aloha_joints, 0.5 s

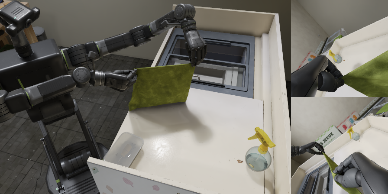R joints 109 -13 -91 84 -124 24 -40, 315 392 261, -41 86 -30, 91 40 -11, 0, tips 15 42 125, 27 50 126, 4 48 126, -13 47 122, -28 49 109. L joints 131 88 -89 67 99 -85 -28, 387 646 260, 21 -3 -98, -96 16 -21, 0, tips 13 -39 125, 17 -51 126, 4 -49 125, -13 -47 122, -28 -49 109. Torso joints 320. Camera 1079 104 919, -65 28 -70, 45 89 -5
[2.292, 1.536, -1.553, 1.164, 1.732, -1.487, -0.495, 0.00, 0.013, -0.039, 0.125, 0.017, -0.051, 0.126, 0.004, -0.049, 0.125, -0.013, -0.047, 0.122, -0.028, -0.049, 0.109, 1.902, -0.226, -1.581, 1.468, -2.164, 0.424, -0.703, 0.00, 0.015, 0.042, 0.125, 0.027, 0.050, 0.126, 0.004, 0.048, 0.126, -0.013, 0.047, 0.122, -0.028, 0.049, 0.109, 0.320]

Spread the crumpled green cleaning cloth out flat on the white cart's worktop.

[2.092, 1.512, -1.674, 1.267, 1.696, -1.101, -0.270, 0.00, 0.018, -0.064, 0.115, 0.020, -0.035, 0.119, 0.005, -0.043, 0.122, -0.013, -0.047, 0.122, -0.028, -0.049, 0.109, 1.760, -0.212, -1.623, 1.365, -2.256, 0.471, -0.797, 0.00, 0.017, 0.065, 0.115, 0.020, 0.036, 0.120, 0.005, 0.042, 0.122, -0.013, 0.047, 0.122, -0.027, 0.049, 0.109, 0.318]
